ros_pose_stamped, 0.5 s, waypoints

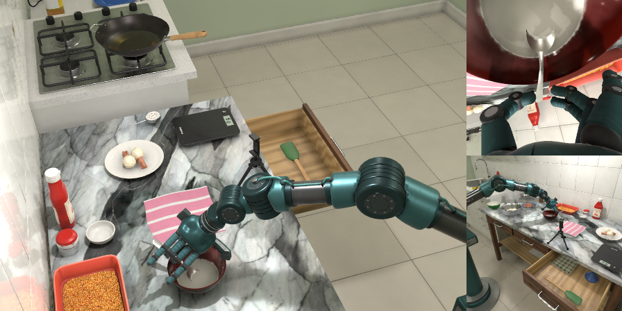R 831 -425 890, 62 -24 -75, 57 80 21, 23, tips 0 -23 128, 35 95 135, 12 18 130, -12 18 130, -35 92 138. Camera 942 623 2106, -20 -73 -65, -96 29 -3
pose: {position: {x: 0.8314, y: -0.4247, z: 0.8905}, orientation: {x: 0.318, y: 0.879, z: -0.008, w: 0.355}}
gripper: {position: 0.0229}
thumb: {thumb_x: 0.0000, thumb_y: -0.0230, thumb_z: 0.1283}
index: {index_x: 0.0345, index_y: 0.0950, index_z: 0.1350}
middle: {middle_x: 0.0115, middle_y: 0.0181, middle_z: 0.1305}
ring: {ring_x: -0.0115, ring_y: 0.0182, ring_z: 0.1302}
little: {little_x: -0.0345, little_y: 0.0916, little_z: 0.1381}

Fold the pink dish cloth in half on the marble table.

pose: {position: {x: 0.8314, y: -0.4247, z: 0.8904}, orientation: {x: 0.318, y: 0.879, z: -0.009, w: 0.355}}
gripper: {position: 0.0222}
thumb: {thumb_x: 0.0000, thumb_y: -0.0212, thumb_z: 0.1282}
index: {index_x: 0.0345, index_y: 0.1022, index_z: 0.1290}
middle: {middle_x: 0.0115, middle_y: 0.0192, middle_z: 0.1304}
ring: {ring_x: -0.0115, ring_y: 0.0192, ring_z: 0.1301}
little: {little_x: -0.0345, little_y: 0.1024, little_z: 0.1286}
